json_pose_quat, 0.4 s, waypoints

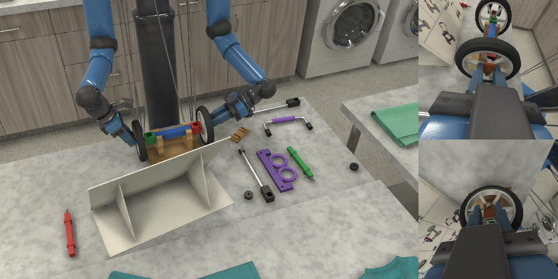R 419 -188 104, 1 47 -88, -100 -7 -5, 31. L 399 111 106, 6 -91 -41, -100 -7 0, 23. Base. Camera 1489 -206 1062, -71 20 -68, 27 96 0
{"right": {"position": [0.419, -0.188, 0.104], "rotation": [0.183, -0.713, 0.658, 0.160], "gripper": 0.031}, "left": {"position": [0.399, 0.111, 0.106], "rotation": [0.371, 0.614, -0.572, 0.397], "gripper": 0.023}, "base": [0.000, 0.000, 0.000]}

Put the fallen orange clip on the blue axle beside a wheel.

{"left": {"position": [0.399, 0.111, 0.102], "gripper": 0.017}}
